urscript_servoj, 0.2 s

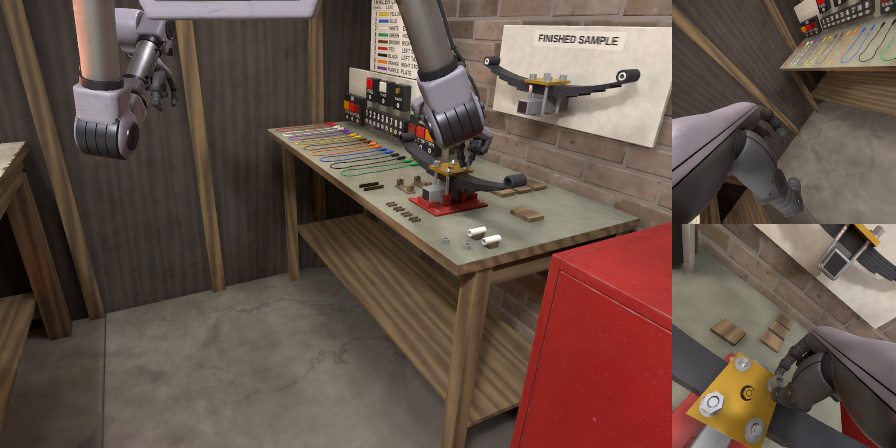R joints -1 24 90 -9 -74 71, 434 -512 991, 1 2 -100, 42 -91 -1, 6, tips 15 31 125, 22 60 126, 5 45 62, -12 43 55, -28 40 51. L joints 1 10 129 8 -92 6, 441 300 1144, 0 0 -100, -100 1 0, 38, tips 15 -10 115, 24 -82 117, 5 -43 74, -11 -40 66, -27 -38 59. Torso joints 758. Base. Camera -770 -140 1353, 91 -1 -41, -1 -100 -1
servoj([-0.0167, 0.4192, 1.5699, -0.1644, -1.2905, 1.2379]) # right
rq_move(238) # right
set_thumb([0.015, 0.031, 0.125]) # right
set_index([0.022, 0.060, 0.126]) # right
set_middle([0.005, 0.045, 0.062]) # right
set_ring([-0.012, 0.043, 0.055]) # right
set_little([-0.028, 0.040, 0.051]) # right
servoj([0.0132, 0.1728, 2.2559, 0.1411, -1.6137, 0.1029]) # left
rq_move(154) # left
set_thumb([0.015, -0.010, 0.115]) # left
set_index([0.024, -0.082, 0.117]) # left
set_middle([0.005, -0.043, 0.074]) # left
set_ring([-0.011, -0.040, 0.066]) # left
set_little([-0.027, -0.038, 0.059]) # left
set_torso([0.758])
set_base([0.000, 0.000, 0.0000])

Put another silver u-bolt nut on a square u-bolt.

servoj([0.1462, 0.3155, 1.4007, -0.3321, -1.5539, 1.5954]) # right
rq_move(255) # right
set_thumb([0.016, 0.033, 0.124]) # right
set_index([0.022, 0.057, 0.124]) # right
set_middle([0.005, 0.045, 0.063]) # right
servoj([0.0130, 0.1745, 2.2558, 0.1441, -1.6141, 0.1046]) # left
rq_move(155) # left
set_thumb([0.016, -0.010, 0.115]) # left
